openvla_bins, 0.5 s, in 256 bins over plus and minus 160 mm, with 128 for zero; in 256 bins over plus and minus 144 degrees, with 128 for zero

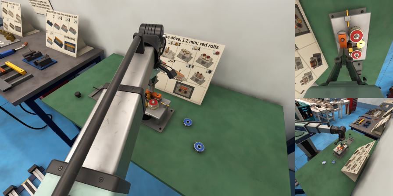R 18 -42 596, 2 69 73, -60 59 -54, 0. Base. Camera 546, -2 -69 -72

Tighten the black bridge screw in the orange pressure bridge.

128 128 128 127 91 90 1 128 128 128
